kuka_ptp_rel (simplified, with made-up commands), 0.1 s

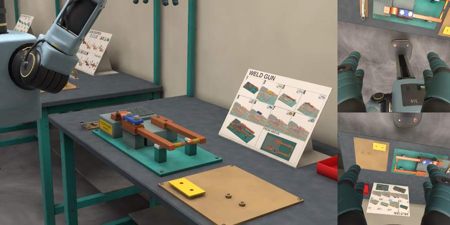R joints 156 23 -130 60 -37 115 117, 439 -216 551, 0 0 -100, 0 100 0, 112, tips 19 -66 131, 19 66 131, -19 66 131, -19 -66 131. L joints 159 13 -137 63 -25 108 -60, 435 149 536, 0 0 -100, 0 -100 0, 112, tips 19 66 131, 19 -66 131, -19 -66 131, -19 66 131. Torso joints 765. Base. Camera -458 -1278 611, 64 72 -27, 75 -67 1

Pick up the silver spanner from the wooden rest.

R: PTP_REL {A1 0.16, A2 0.09, A3 0.02, A4 0.21, A5 0.03, A6 -0.01, A7 0.11}
L: PTP_REL {A1 0.18, A2 0.10, A3 0.02, A4 0.22, A5 0.02, A6 -0.03, A7 0.08}
SET_base({forward 22.5, left -2.3, turn_left -0.51})
